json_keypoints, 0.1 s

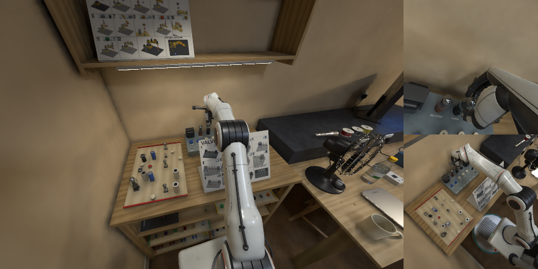R 870 -159 965, 2 -2 -100, 94 -35 3, 32, tips 21 38 176, 34 92 177, 8 91 178, -15 61 80, -31 59 72. Base. Camera 26 133 1545, 77 -21 -61, -27 -96 0
{"arm": {"points": [867.6, -156.2, 1085.4, 846.3, -149.8, 964.7, 894.7, -168.1, 966.3], "thumb": [21.4, 38.2, 176.3], "index": [33.7, 91.6, 177.3], "middle": [8.4, 90.9, 177.7], "ring": [-14.7, 60.8, 79.7], "little": [-31.1, 59.4, 72.3]}, "base": [0.0, 0.0, 0.000]}

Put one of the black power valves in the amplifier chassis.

{"arm": {"points": [866.8, -156.5, 1084.0, 852.5, -152.7, 963.5, 887.2, -165.8, 964.7], "thumb": [24.0, 70.1, 166.3], "index": [31.6, 79.1, 173.7], "middle": [8.0, 74.9, 171.4], "ring": [-14.9, 61.0, 80.1], "little": [-30.6, 58.6, 73.2]}, "base": [-0.2, 0.1, 0.000]}
